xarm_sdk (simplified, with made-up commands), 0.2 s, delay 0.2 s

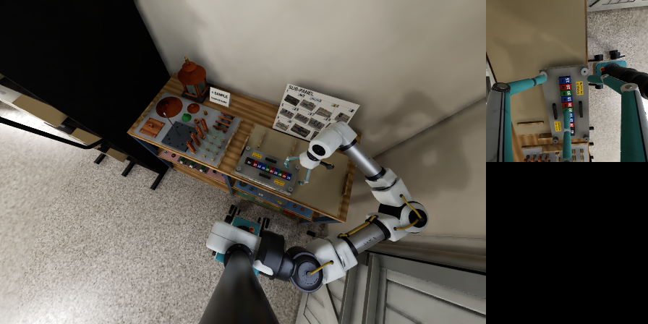R 430 -149 211, -1 1 -100, -80 61 1, 97, tips 0 -55 200, 48 27 199, -47 28 199. Base. Camera 89 13 989, 35 14 -93, 36 -93 0
arm.set_servo_cartesian([430.0, -149.2, 210.7, 179.6, 0.1, -127.3])
arm.set_gripper_position(473)
arm.move_thumb(0.0, -55.4, 199.8)
arm.move_index(47.6, 27.4, 199.4)
arm.move_middle(-47.5, 27.6, 199.4)
base.move(0.0, 0.0, 0.0)

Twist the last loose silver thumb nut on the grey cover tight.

arm.set_servo_cartesian([448.1, -146.2, 229.5, 179.8, 0.2, -127.4])
arm.set_gripper_position(475)
arm.move_thumb(0.0, -55.8, 199.7)
arm.move_index(47.5, 27.7, 199.4)
arm.move_middle(-47.8, 27.8, 199.4)
